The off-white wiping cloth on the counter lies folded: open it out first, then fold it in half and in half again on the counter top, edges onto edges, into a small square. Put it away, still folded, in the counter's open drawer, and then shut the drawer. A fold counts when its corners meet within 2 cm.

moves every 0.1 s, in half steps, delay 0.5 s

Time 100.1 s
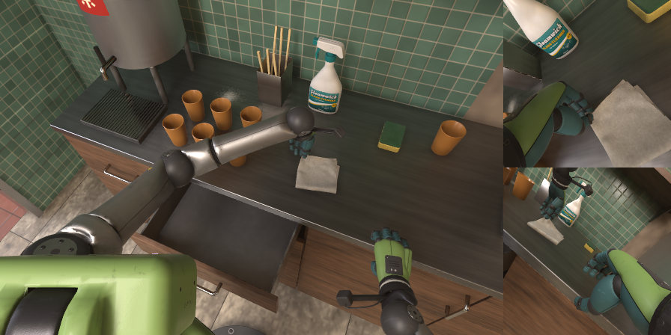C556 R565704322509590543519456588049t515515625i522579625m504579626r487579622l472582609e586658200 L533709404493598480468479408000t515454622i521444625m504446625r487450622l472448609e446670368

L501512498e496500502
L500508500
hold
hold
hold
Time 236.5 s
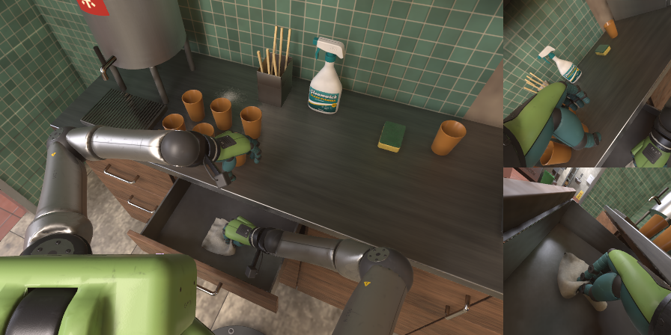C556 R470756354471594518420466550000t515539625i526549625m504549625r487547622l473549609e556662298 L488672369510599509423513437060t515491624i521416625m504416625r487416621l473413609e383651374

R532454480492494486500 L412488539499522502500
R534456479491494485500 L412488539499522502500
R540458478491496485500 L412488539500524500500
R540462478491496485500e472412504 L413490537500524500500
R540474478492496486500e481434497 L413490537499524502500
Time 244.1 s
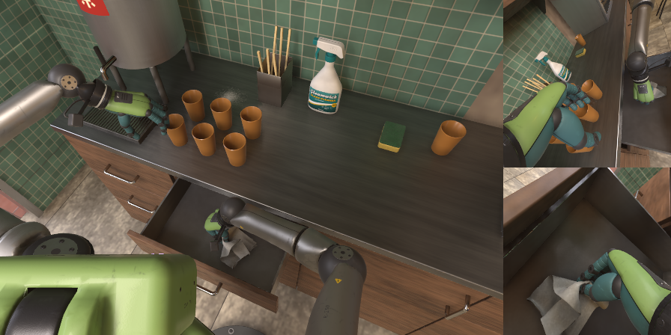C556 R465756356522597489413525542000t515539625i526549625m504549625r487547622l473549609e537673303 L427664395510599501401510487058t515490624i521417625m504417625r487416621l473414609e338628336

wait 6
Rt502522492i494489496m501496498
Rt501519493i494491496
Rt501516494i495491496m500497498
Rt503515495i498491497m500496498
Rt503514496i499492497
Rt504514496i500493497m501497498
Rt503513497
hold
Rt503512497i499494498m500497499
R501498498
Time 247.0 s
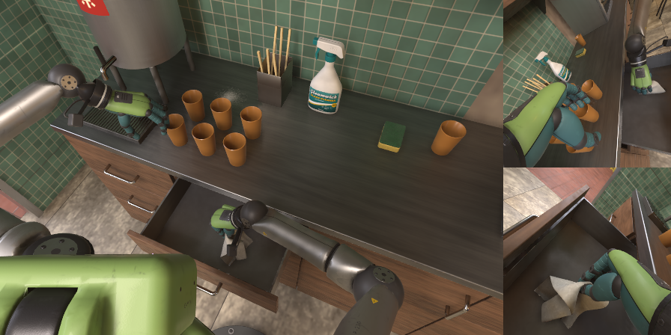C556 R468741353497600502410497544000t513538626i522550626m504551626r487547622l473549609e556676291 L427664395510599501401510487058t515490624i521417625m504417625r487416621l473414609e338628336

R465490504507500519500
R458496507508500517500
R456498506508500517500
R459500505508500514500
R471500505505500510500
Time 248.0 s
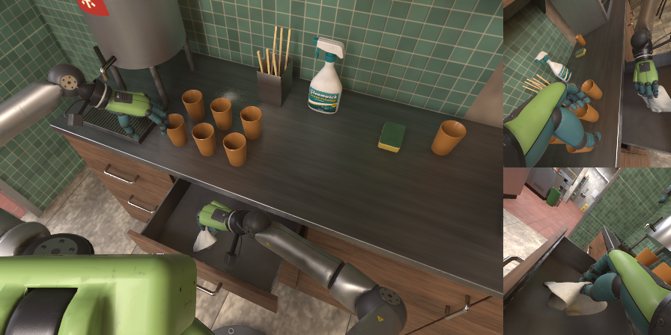C556 R452731355464592517417460540000t512538625i521551626m503551626r487547622l473549609e554685284 L427664395510599501401510487058t515490624i521417625m504417625r487416621l473414609e338628336

hold
hold
hold
hold
hold
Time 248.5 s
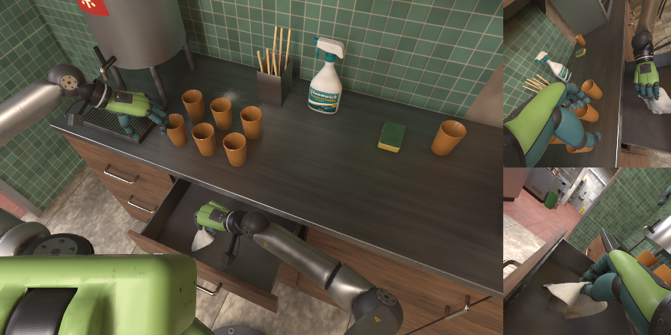C556 R452731355464592518418460540000t512538625i521551626m503551626r487547622l473549609e554686284 L427664395510599501401510487058t515490624i521417625m504417625r487416621l473414609e338628336

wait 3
R482500505
R464500513
R449500520
R443500523e453500534
R441502522
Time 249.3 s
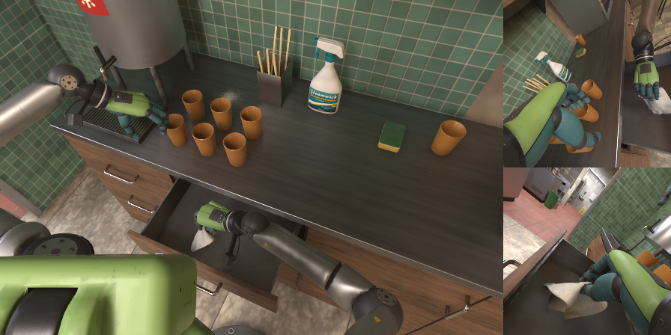C556 R452731355464592518418460540000t512538625i521551626m503551626r487547622l473549609e554686284 L427664395510599501401510487058t515490624i521417625m504417625r487416621l473414609e338628336

R448506522e446516518
R468518517e455530500
R491528511e473526490
R510532506
R518532505
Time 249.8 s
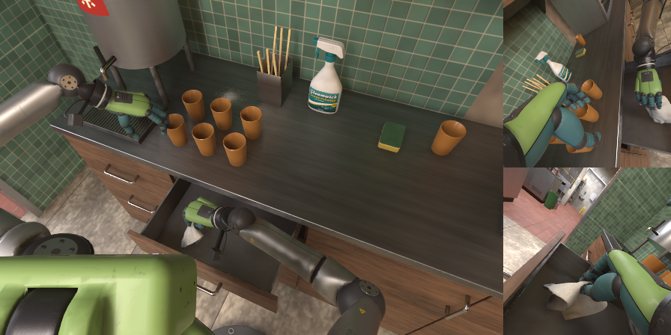C556 R439731360464592518418460540000t512538625i521551626m503551626r487547622l473549609e543686292 L427664395510600501401510487058t515490624i521417625m504417625r487416621l473414609e338628336

R528528504
R535524501
R539524498
R538522496
R540520497
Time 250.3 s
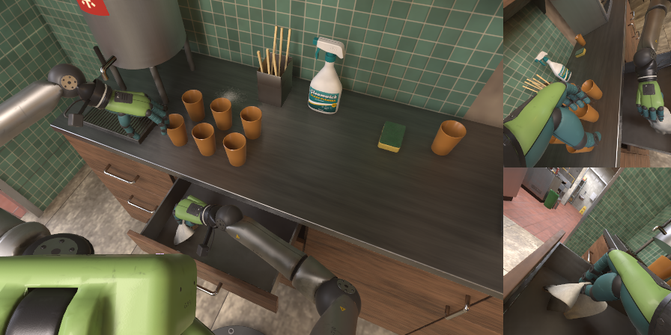C556 R436737363464592518417460540000t512538625i521551626m503551626r487547622l473549609e536692290 L427664395510599501401510487058t515490624i521417625m504417625r487416621l473414609e338628336

R541518495e525498487
R540516492e526496485
R540514492
R539516491
R537516490
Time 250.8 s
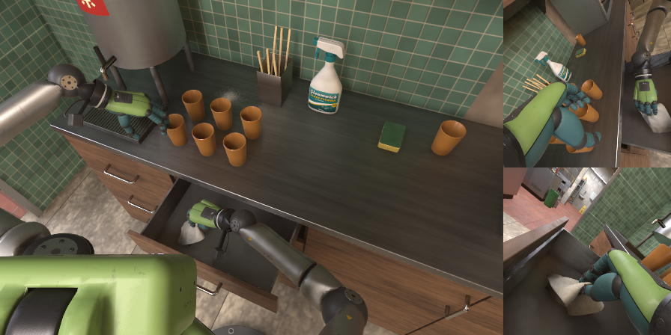C556 R446744362464592518418460540000t512538625i521551626m503551626r487547622l473549609e541695285 L427664395510599501401510487058t515490624i521417625m504417625r487416621l473414609e338628336

R535518489
R534520488
R531518489
R529518488
R528518489
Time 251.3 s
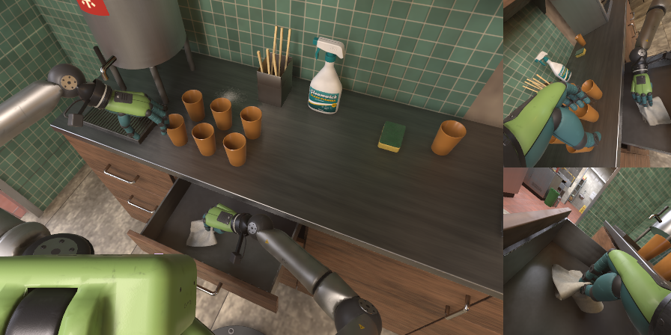C556 R457748360464591518418460540000t512538625i521551626m503551626r487547622l473549609e547695280 L427664395510599501401510487058t515490624i521417625m504417625r487416621l473414609e338628336

R528518489
R524516489
R517512492
R509506496
hold
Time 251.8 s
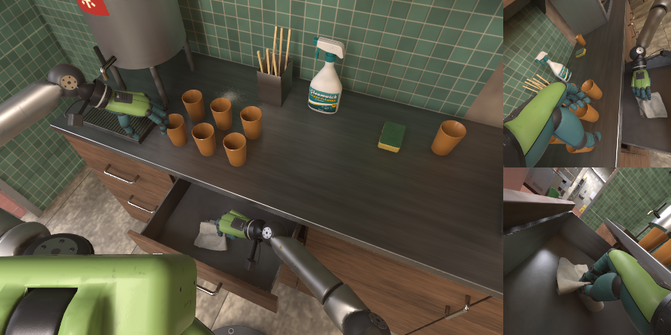C556 R465753357464591518418460540000t512538625i521551626m503551626r487547622l473549609e550698274 L427664395510599501401510487058t515490624i521417625m504417625r487416621l473414609e338628336

hold
hold
R500500500t503507498i500497499m501499499r500503500l499503500
Rt503501499i500504500m500504499r500507500l499508500
Rt503496499i500507500m500508499r500509500l499511501
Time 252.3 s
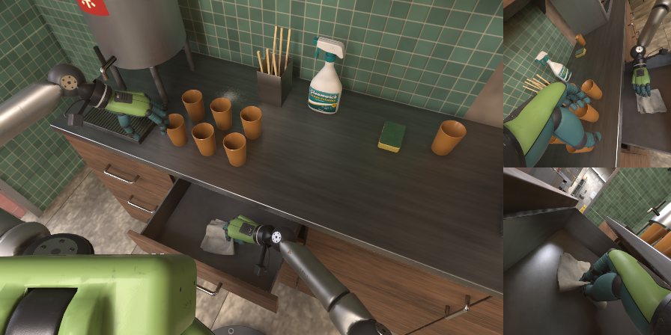C556 R470756355464591518418460540000t512538625i521551626m503551626r487547622l473549609e551699271 L427664395510599501401510487058t515490624i521417625m504417625r487416621l473414609e338628336

Rt503496499i499509500m500508499l500508500
Rt502496499i500512500r500507500l500506500
Ri500505499m500502500l501503499
Rt500499500
Rt500497500i500500499m500502500r500504500l501504500
Rt500496500i500503500m500503500r500504500l500505500
R500498500t500497500l500504500
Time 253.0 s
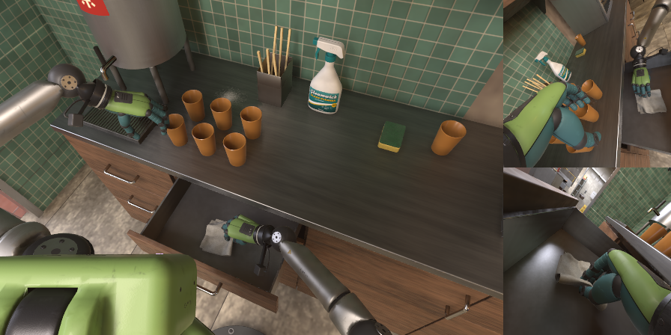C556 R470756355464591518418460540009t515535624i521559626m504560625r487557622l472560610e551699271 L427664395510599501401510487058t515490624i521417625m504417625r487416621l473414609e338628336

hold
Rt500497500i500503500m500503500r500503500l500503500
Rt500496500i500503500m500504500r500504500l500503500
R500498500l500503500
hold
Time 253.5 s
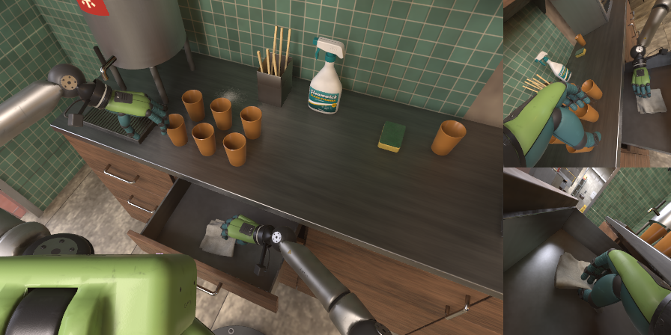C556 R470756355464591518418460540016t515531624i521562625m504562625r487563622l473565609e551699271 L427664395510599501401510487058t515490624i521417625m504417625r487416621l473414609e338628336

Rt500497500i500503500m500503500r500503500l500503500
R503494499l500503500
R505488496
R509480494
R511472493
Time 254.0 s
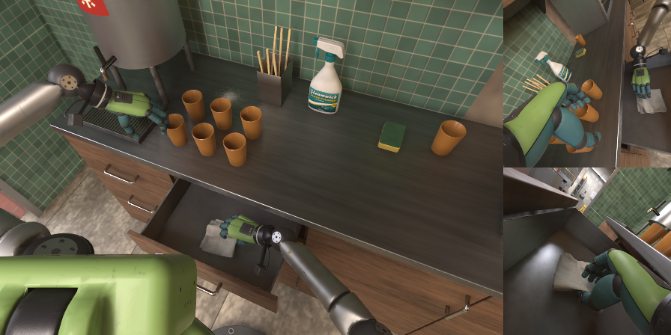C556 R470755355464591518418460540024t515527624i521566625m504566625r487567622l473569609e552699271 L427664395510599501401510487058t515490624i521417625m504417625r487416621l473414609e338628336

R514462492
R514452492
R511440490
R506428487
R501420487
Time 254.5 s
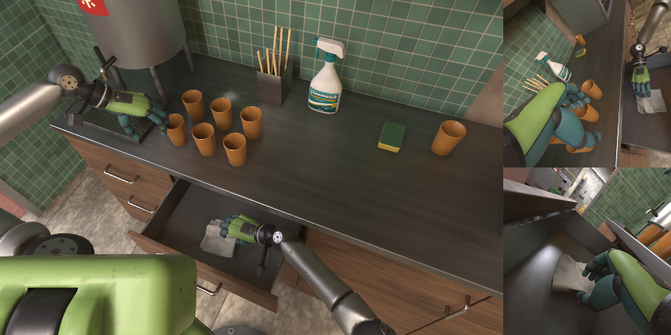C556 R471752354464591518418460540029t515524624i521569625m504569625r487570622l473572609e555696270 L427664395510599501401510487058t515490624i521417625m504417625r487416621l473414609e338628336

R496416488
R493422489
R495436490
R497464493
hold
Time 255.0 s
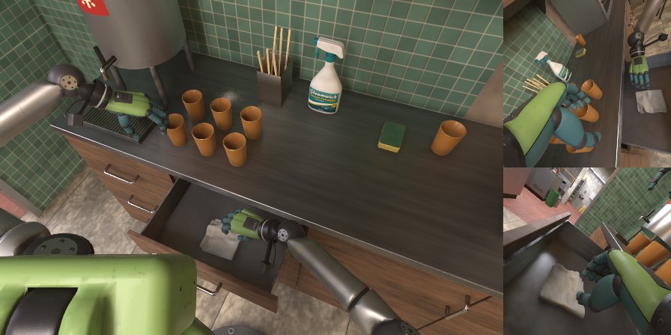C556 R474736351464592518418460540029t515524624i521569625m504569625r487570622l473572609e565687270 L427664395510599501401510487058t515490624i521417625m504417625r487416621l473414609e338628336

hold
hold
R520498484500504500500r500499500l500499500 L508528491500496504500t500497500i500503500m500503500r500503500l500503500
R541498465498510499500t500505500i500498500m500499500r500497500l500497500 L519558481499494509500t500496500i500502500m500501500r500507500l500506500
R561498448498516499500t500502500m500498500l500498500 L528578470498490511500t500489500i500506500m500503500l500506500
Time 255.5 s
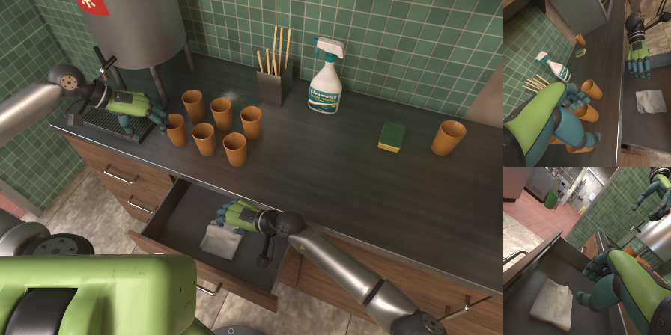C556 R473720349464592518418460540030t515524624i521569625m504569625r487570622l473572609e569680272 L427664395510599501401510487058t515490624i521417625m504417625r487416621l473414609e338628336

R570496442499518497500t500502500i500499500m500499500r500496500l500496500 L530592467497488512500t500496500i500504500m500504500r500503500l500503500
R572496439499518497500t500504499i500498500m500498500r500497500 L531596463499488513500t500496500i500505500m500510500r500505500l500505500
R571498440498518499500t500504500i500496500m500496500r500496500l500495500e540476407 L532594464499488513500t500497500i500507500m500512500
R572500439497518498500e535470406 L531586465498482511500i500505500m500505500r500505500l500504500
R569504439497518498500t500502501i500495500m500496500r500497500l500496500e526472406 L527574468498476506500t500494500i500505500m500505500r500505500l500505500
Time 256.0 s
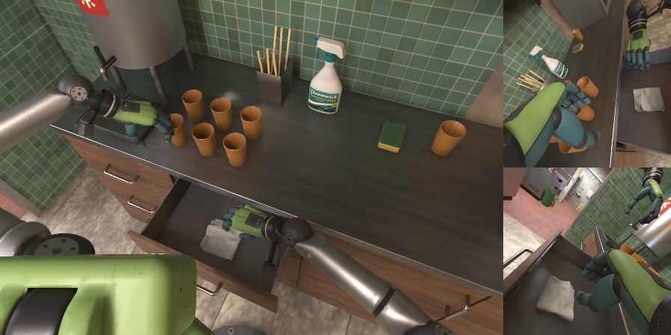C556 R481720342466592520421461546026t515527624i521568625m504568625r487568622l472570609e576679263 L430675391505600500402505482051t515486624i521420625m504418625r487421621l473419609e338627337

R566510437498518499500t500499500i500500501m500501500l500498500e519474403 L526566467498472503500t500496500i500505500m500504500r500505500l500505500
R560518439498518499500t500504499i500498500m500499500r500498500l500498500e510476405 L526562467499470502500t500496500i500505500m500505500r500505500l500505500
R556526438497520498500t500502500i500498500m500498500 L526562469501468503500t500496500i500505500m500505500r500505500l500505500
R552530440498520496500t500502500i500497499m500499500r500498500l500499500e492488408 L525560468501468503500t500496500i500505500m500505500r500504500l500505500
R545526448498516496500t500503499i500497499m500499500e487492419 L522560469501468503500t500496500i500505500r500504500l500505500
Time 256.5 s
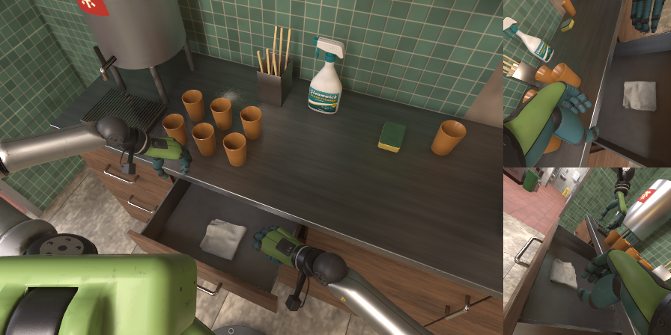C556 R501719326472593524429463560018t515531624i521563625m504564625r487563622l472564609e586672236 L438699382494600498406494467035t515479624i521428625m504429625r487427621l472425609e342632344

R536522459498512499500t500499500i500499500e487494435 L521560471502468501500t500495500i500505500m500503500r500505500l500505500
R519512477t500503499i500498500m500499500 L520556472503470499500t500495500l500503500
R507504493498502499500 L515554472504470498500t500495500i500503500m500502500r500504500l500503500
Rt500500501i500499500m500498500 L514552474505470496500t500498499r500502500e527546517
Rt500499500m501500500 L513552472505470496500t500493498i500505499m500504499r500502500l500502500
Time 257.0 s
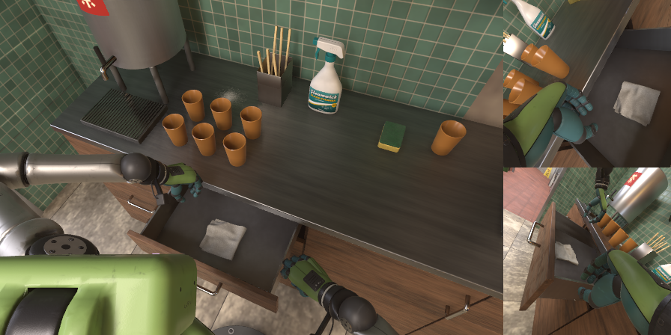C556 R517726308479594527441466573012t515534624i521560625m504563625r487560622l472562609e586667211 L446718372493600495422491438020t515473624i521437625m504438625r487435621l472434609e347641350

Rt500502500i500498500m500499500 L512554474507468497500t500499500i500501500m500501500
Rt500501500i500499500 L510556473507470497500t500494499i500503499m500502499r500501500l500501500
Rt500503500i500498500m500499500 L510552480504476498500t499502501i500499500m500500501r500501500
Rt500498501i500502500m500499500 L509548486504484498500t500499500i500501500m500501500
Rm500499500 L505546492501492498500t501493498i500505499m500503499
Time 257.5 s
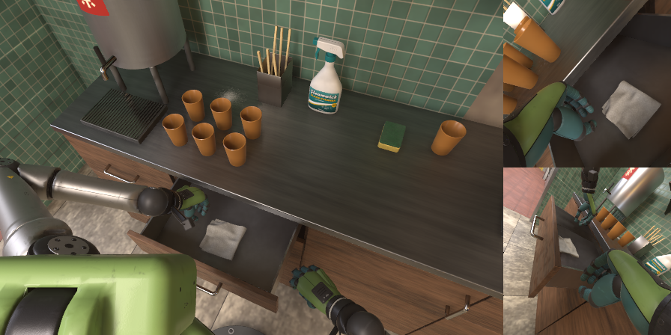C556 R519727306480594527442466575010t515534624i521559625m504561625r487560622l472562609e585667206 L450731365497600497440496420011t516467624i521441625m504440625r487440621l472438609e355655355

L502542497500498500500t500499500i500499500m500501499
L503536499t500502501m500499500
L502530501
L505526508i500499501
L509524513
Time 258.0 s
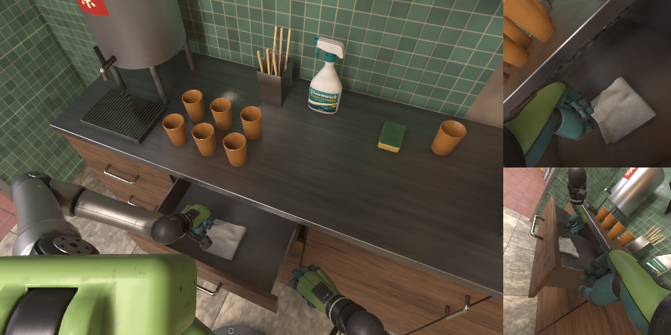C556 R519727306480594527442466575009t515535624i521559625m504560625r487560622l472562609e585667207 L452747360500600500457500410002t516461623i521445624m504443625r487441621l472439609e361669355

L511518516
L512510515
L512504515e512502510
L512500515
L508490510
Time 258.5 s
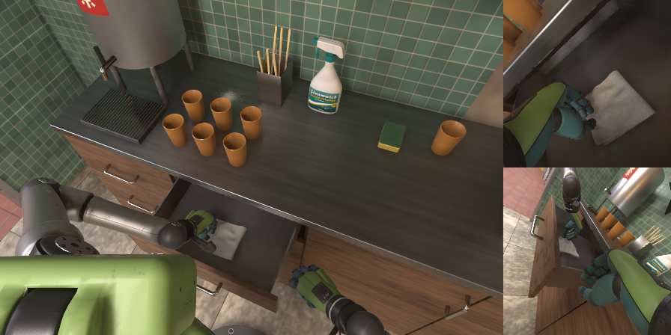C556 R519727306480594527442466575010t515534624i521559625m504560625r487560622l472562609e585667207 L453754362500600500456500410008t515465624i521441626m504442625r487441621l472439609e364674355

L502478504t500502500i500497500m500497500r500497500l500498500
L496468500
L492462495t500502500
L485452493t500505500i500495500m500496500r500496500l500495500
L480444494t500503500i500498500m500498500r500498500l500497500
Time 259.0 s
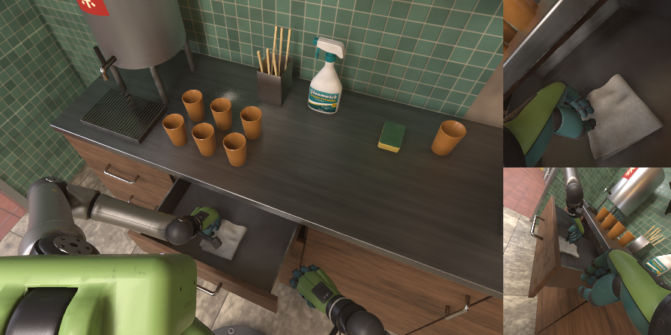C556 R519727306480594527442466575010t515534624i521559625m504560625r487560622l472562609e585667207 L456754365500600500456500410008t515465624i521442626m504442625r487441621l472439609e366674356

L472440504t500506500i500494500m500494500r500494500l500494500
L464438513t500502500i500498500m500498500r500498500l500498500
L464446515t500505500i500495500m500495500r500495500l500495500
L470458514t500504500
L481476507r500497500
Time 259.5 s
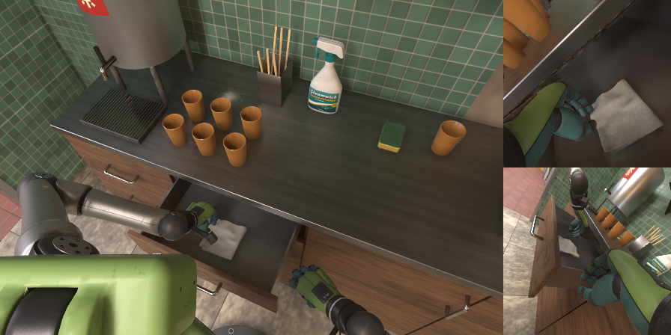C556 R519727306480594527442466575010t515534624i521559625m504560625r487560622l472562609e585667207 L453743364500600500456500410018t515469624i521436626m504437625r487436621l472434609e361668356

hold
hold
hold
R492516476e489510476 L494488513499508502500t500501500i500499500m500499500r500499500l500499500
R482534451e478516453 L487474525499518502500t500502500i500498500m500498500r500498500l500498500
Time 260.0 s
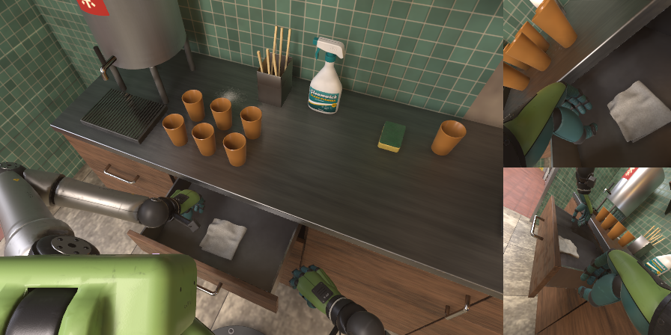C556 R519727306480594527442466575010t515534624i521559625m504560625r487560622l472562609e585667207 L445730367500600500456500410029t515475624i521431626m504431625r487431621l472429609e353654354

R473546431e470516439 L480464532497526501500i500497500m500497500r500497500l500497500
R469552421e464514433 L477458537496530502500t500502500
R465554424e460516437 L475454539496530502500t500503500i500498500m500497500r500498500l500498500
R461552435e455526443 L477454537496530502500i500498500r500498500l501498500
R450546464e442550457 L477452537497532501500t500503500i500497500m500497500r500497500l501497500
R438540489e424576466 L474444541498532499500r500498500l500498500
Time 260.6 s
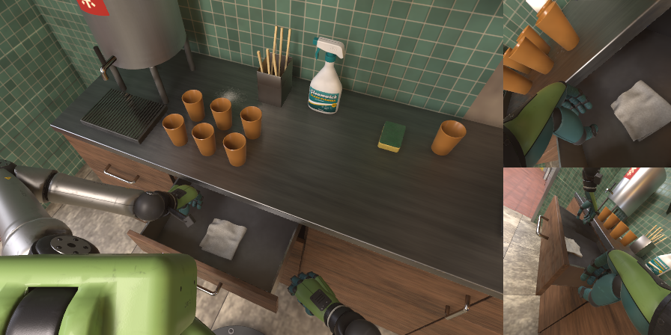C556 R516732299479594527442466575010t515534624i521559625m504560625r487560622l472562609e581670198 L443726371499600499448499414032t515477624i521430626m504430625r487429621l472427609e349646352

R431536511e403594474 L470436540500532500500t500503500i500497500m500497500r500497500l500497500
R428534524e387596484 L467428541501532498500
R427532530501502498500e387588495 L466424540500532496500t500504500i500497500m500497500r500497500l500497500
R431528530e394572504 L467424538502530494500t500502500
R458520530e428550514 L474434531503528495500t500503500i500497500m500498500r500497500l500497500
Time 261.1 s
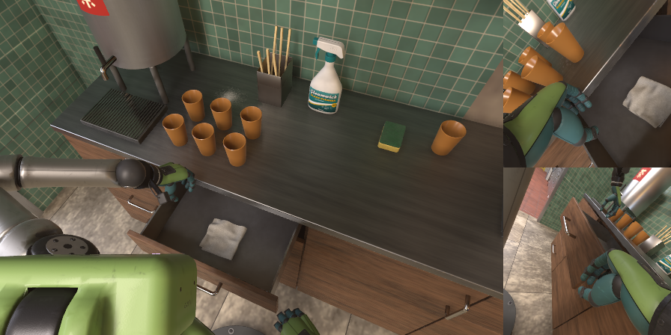C556 R504746284479594527442466574010t515534624i521559625m504560625r487560622l472562609e566681184 L436713381496600497425495434039t515480624i521426626m504426625r487425621l473423609e342632344

R483510534e466534524 L478448524502522497500
R503504540e495524535 L489470514499512497500m500499500
R516500546500502500500
R526498552502510504500 L500502500499502502500
R530498557507518504500
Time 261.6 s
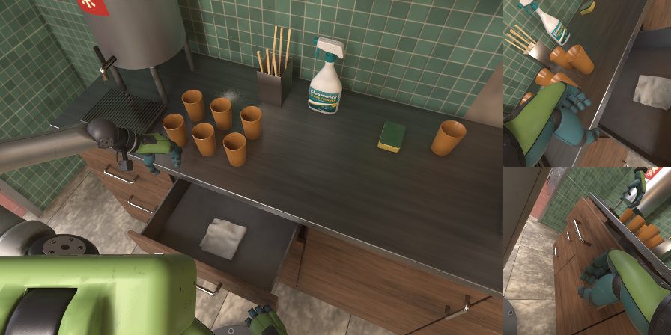C556 R485754290480594528443466574010t515534624i521559625m504560625r487560622l472562609e539702184 L428693392499600500410499457047t514484624i521422626m504422625r487422621l472420609e338624336

R533500561507524504500l498501500
R535500565507526504500e445528520
R536500567508526505500l497501500e444528526
R534500566508524505500e437528529
R532500562510526504500e421526528
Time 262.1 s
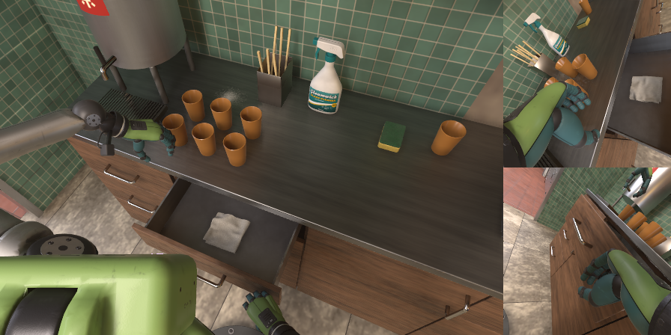C556 R488755302480593530447464577010t515534624i521559625m504560625r487560622l474561609e535708191 L425688394500600500406500466049t514485624i521421626m504421625r487420621l473418609e338624336

R531500560512532503500l497501501e404522529
R530502557515534502500e400518531
R530502557515534502500l496502501e410514538
R527502555513532501500e427510541
R525500551511528502500r500501500
